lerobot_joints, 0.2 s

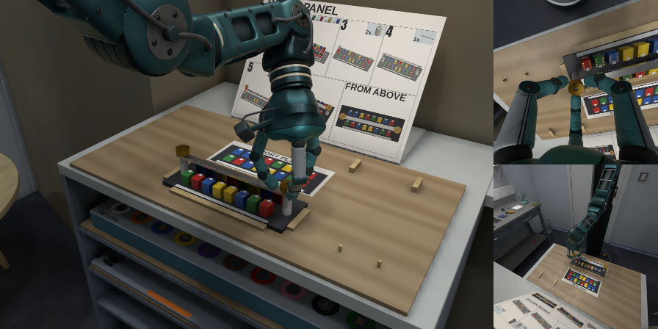R joints 33 37 50 -32 -113 -55, 425 -292 75, 0 0 -100, 96 27 0, 31, tips 0 -23 152, 21 12 152, -21 12 152. Torso joints 827. Base. Camera -178 -289 464, 86 9 -51, 10 -99 0
{"j1.pos": 33.3, "j2.pos": 37.5, "j3.pos": 50.1, "j4.pos": -32.1, "j5.pos": -112.9, "j6.pos": -55.1, "grip.pos": 21, "thumb_x.pos": 0.0, "thumb_y.pos": -22.9, "thumb_z.pos": 152.3, "index_x.pos": 20.9, "index_y.pos": 12.1, "index_z.pos": 152.1, "middle_x.pos": -20.5, "middle_y.pos": 11.8, "middle_z.pos": 152.0, "t1.pos": 827.4, "forward.pos": 0.0, "left.pos": 0.0, "turn_left.pos": 0.0}

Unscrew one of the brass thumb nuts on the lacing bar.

{"j1.pos": 33.3, "j2.pos": 37.5, "j3.pos": 49.7, "j4.pos": -32.0, "j5.pos": -112.7, "j6.pos": -55.0, "grip.pos": 15, "thumb_x.pos": 0.0, "thumb_y.pos": -19.1, "thumb_z.pos": 152.3, "index_x.pos": 17.7, "index_y.pos": 10.5, "index_z.pos": 152.1, "middle_x.pos": -18.3, "middle_y.pos": 10.3, "middle_z.pos": 152.0, "t1.pos": 827.4, "forward.pos": 0.0, "left.pos": 0.0, "turn_left.pos": 0.0}
